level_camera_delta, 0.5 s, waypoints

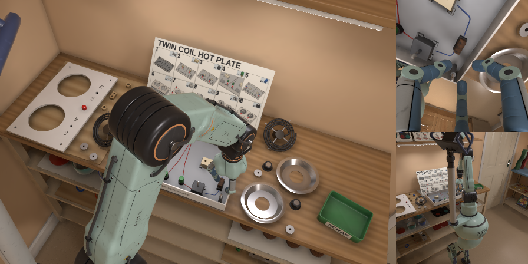R 131 938 515, 1 100 0, 94 0 -34, 37, tips 0 -26 147, 23 13 146, -23 13 147. Base. Camera 1030, 4 80 60, 100 -5 0

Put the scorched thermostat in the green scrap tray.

R499550524501500499501i501500500m500500500
